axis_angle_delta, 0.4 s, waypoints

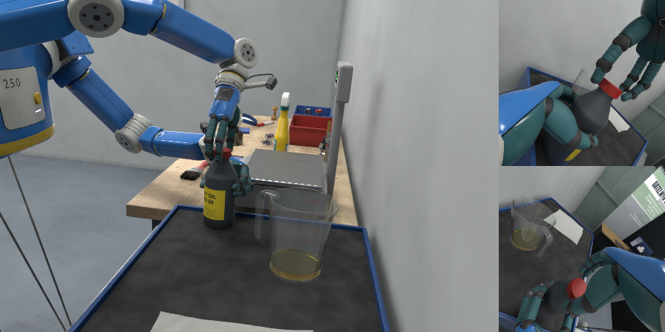R 627 -55 177, 0 -1 -100, -19 -98 1, 63, tips 15 8 125, 21 86 126, 4 86 125. L 623 -50 94, -22 -95 -20, -97 23 0, 63, tips 11 -8 124, 22 -85 126, 5 -87 125. Camera 784 -952 433, -10 95 -30, 99 13 6

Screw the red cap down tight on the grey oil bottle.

right position: -0.1 0.0 0.0; rotation: 0.00 0.01 1.00 36.5; gripper: 6.3; index: 0.0 0.0 0.0; middle: 0.0 0.0 0.0
left position: 0.0 0.0 0.1; gripper: 4.8; thumb: 0.7 -3.3 -0.5; index: -0.1 2.0 -0.2; middle: 0.0 1.3 -0.2
